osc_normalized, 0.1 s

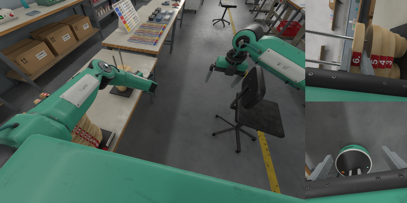R 611 -210 1054, 0 1 -100, -9 -100 -1, 110. L 762 337 884, 43 90 1, 0 1 -100, 20. Base. Camera 129 16 1457, 59 13 -80, 22 -98 0

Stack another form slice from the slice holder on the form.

[0.000, 0.000, 0.000, 0.000, 0.000, 0.000, -1.00, 0.000, 0.000, 0.000, 0.000, 0.000, 0.000, 0.37, 0.000, 0.000, 0.000]
